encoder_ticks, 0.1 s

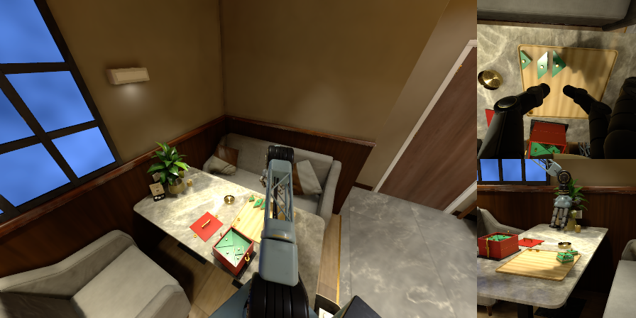R joints 48 69 2 59 -3 52 111, 660 -633 256, 0 0 -100, -91 -40 0, 24, tips 0 -25 175, 30 122 159, 0 23 178, -30 125 157. Torso joints 751. Base. Camera 11 150 1173, 67 -50 -55, -60 -80 0
2591,2831,2075,2718,2017,2644,3311,24,0,-25,175,30,122,159,0,23,178,-30,125,157,751,0,0,2048

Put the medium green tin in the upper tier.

2592,2830,2077,2720,2014,2642,3310,24,0,-25,175,30,125,156,0,23,178,-30,125,157,749,0,0,2048
